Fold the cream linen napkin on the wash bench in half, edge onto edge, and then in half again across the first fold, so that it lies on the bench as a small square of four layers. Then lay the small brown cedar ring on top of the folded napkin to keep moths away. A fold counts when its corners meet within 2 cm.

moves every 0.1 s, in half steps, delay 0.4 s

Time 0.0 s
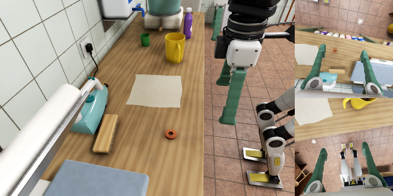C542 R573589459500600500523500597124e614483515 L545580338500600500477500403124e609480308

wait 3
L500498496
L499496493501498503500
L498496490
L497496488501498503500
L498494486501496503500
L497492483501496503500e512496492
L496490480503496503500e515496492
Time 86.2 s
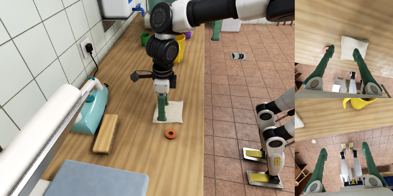C542 R573589459500600500523500597124e614483515 L511629374500600500519500598064e571521340

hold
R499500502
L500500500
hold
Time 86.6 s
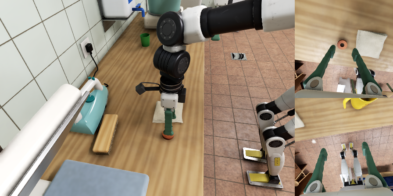C542 R573589459500600500523500597124e614483515 L515629361499600500523500597061e575522330

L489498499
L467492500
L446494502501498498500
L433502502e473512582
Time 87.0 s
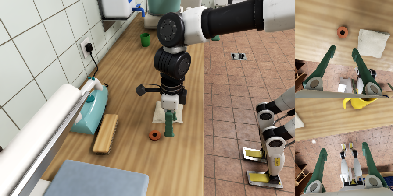C542 R573589459500600500523500597124e614483515 L515629361500600500523501597061e575522331

L440516501e479524578
L467534500e486540544
L492546498e497546512
L502540496
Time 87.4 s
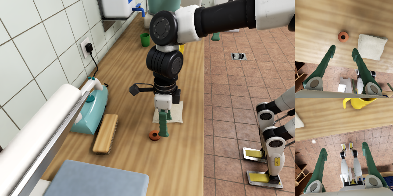C542 R573589459500600500523500597124e614483515 L507628361501600500522499597061e570524343

L499530497499500502496
L497526501
L499520502
L500510500
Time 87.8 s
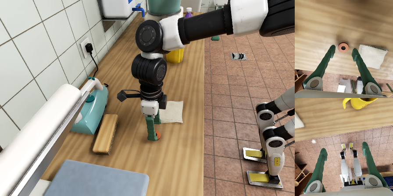C542 R573589459500600500523500597124e614483515 L501636361501600500522500597061e568532349

L500502500502500501500
hold
hold
hold
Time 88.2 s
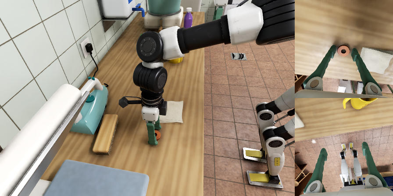C542 R573589459500600500523500597124e614483515 L500640361500600500523500597057e568535350

hold
L501502498500500500490
L501502498500500500490
L501502498500500500490
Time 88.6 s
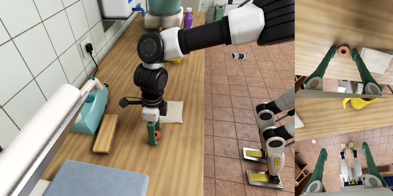C542 R573589459500600500523500597124e614483515 L500640361500600500523500597057e568535349

L500502500500500500488
hold
hold
hold
hold
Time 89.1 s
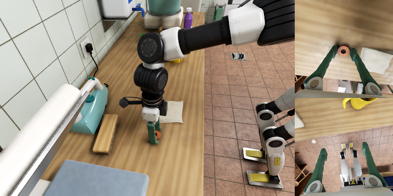C542 R573589459500600500523500597124e614483515 L501640361500600500523500597044e568534349

L500500500500500500493
hold
hold
hold
hold
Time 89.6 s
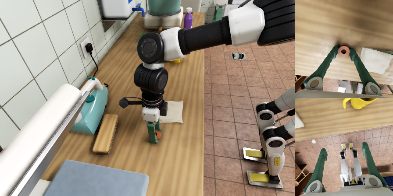C542 R573589459500600500523500597124e614483515 L501640361500600500523500597038e568534349

L500500500500500500508
hold
hold
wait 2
L499480502
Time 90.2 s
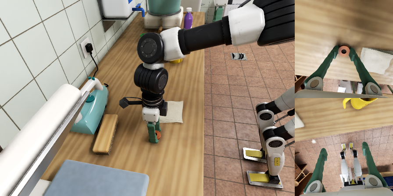C542 R573589459500600500523500597124e614483515 L501640361500600500523500597037e568534349

L502460505
L506444511
L513442524499500497500
L525450547
L534466569
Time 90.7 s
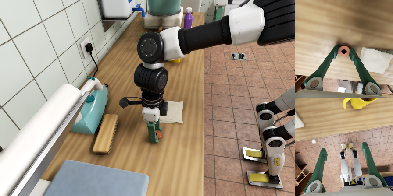C542 R573589459500600500523500597124e614483515 L500637361500600500523500597037e569531347

L540482580
L543498584
L539516578
L534532564
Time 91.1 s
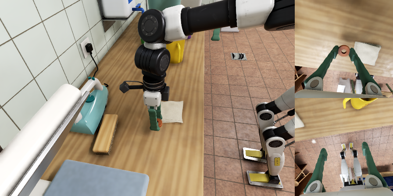C542 R573589459500600500523500597124e614483515 L504626369500600500522500597037e569524346

L522540543
L510538520
L503532508
L501528503
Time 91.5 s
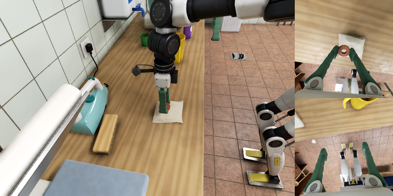C542 R573589459500600500523500597124e614483515 L513627386501600499522501597037e569524349

L500524500
L501520498
L500512500
L498504499
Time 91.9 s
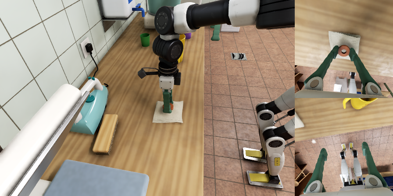C542 R573589459500600500523500597124e614483515 L515635391501600500522500597037e568529351

hold
L500500500
L500500500500500500510
hold
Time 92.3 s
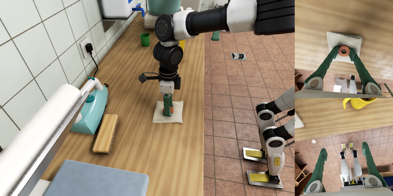C542 R573589459500600500523500597124e614483515 L515639390501600500522500597037e568531351

hold
hold
hold
hold
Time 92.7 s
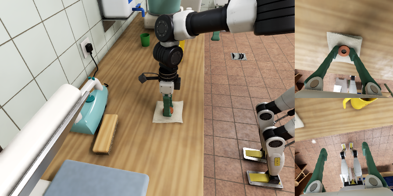C542 R573589459500600500523500597124e614483515 L515639390501600500522500597046e568531351

L499482502
L500464500
L500450500e504462495
L505444498500500500504
L516432499
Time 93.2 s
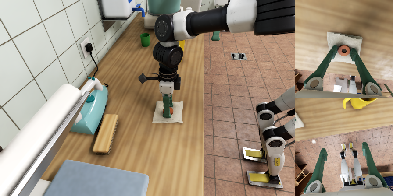C542 R573589459500600500523500597124e614483515 L515637390501600500522500597048e568530351

L529426496500500500512
L545428492e520438461
L558436489501500498509e525442456
L560446490e524452463
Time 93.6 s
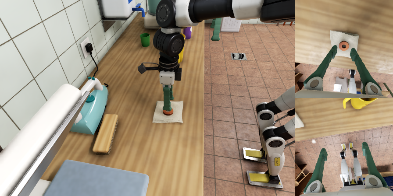C542 R573589459500600500523500597124e614483515 L517625390500600500522500597048e569521347

L557462491499500497504e523456469
L542470495e519464478
L531484495
L514492498
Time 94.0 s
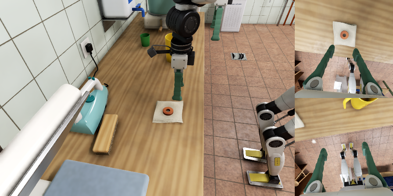C542 R573590459500600500523500597124e614484515 L528611388500600500522500597066e574510338

hold
hold
L500500500
hold
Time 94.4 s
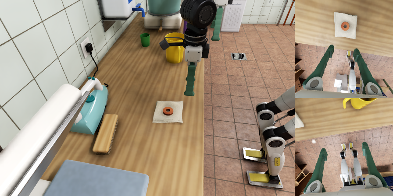C542 R573589459500600500523500597124e614483515 L535606388500600500523500597070e578505334

hold
hold
hold
hold
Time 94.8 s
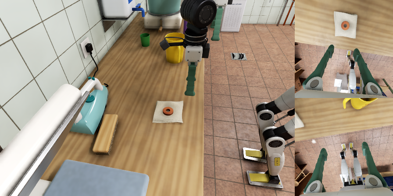C542 R573589459500600500523500597124e614483515 L535606387501600500523500597070e577505334

hold
hold
hold
hold
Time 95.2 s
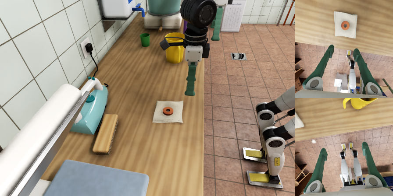C542 R573589459500600500523500597124e614483515 L535606387501600500523500597070e577505334

hold
hold
hold
hold
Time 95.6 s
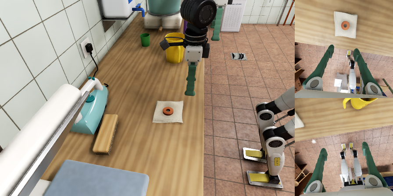C542 R573589459500600500523500597124e614483515 L535606387501600500523500597070e577505334

done
